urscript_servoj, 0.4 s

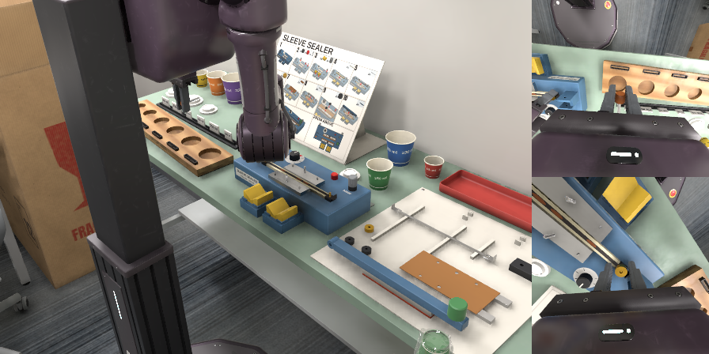R joints 3 -2 -46 84 -15 -87 14, 335 70 80, 0 0 -100, -72 69 0, 29. L joints 53 84 -91 133 -62 -28 129, 248 295 190, 0 0 -100, 5 100 0, 17. Torso joints 947. Base. Camera -479 -870 779, 56 65 -52, 73 -68 -6
servoj([0.0472, -0.0312, -0.7995, 1.4713, -0.2578, -1.5215, 0.2511]) # right
rq_move(189) # right
servoj([0.9205, 1.4647, -1.5887, 2.3181, -1.0907, -0.4818, 2.2498]) # left
rq_move(216) # left
set_torso([0.947])
set_base([0.000, 0.000, 0.0000])

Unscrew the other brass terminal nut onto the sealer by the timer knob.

servoj([0.0470, -0.0335, -0.8027, 1.4706, -0.2363, -1.5241, 0.2766]) # right
rq_move(255) # left
set_base([0.000, 0.000, 0.0001])
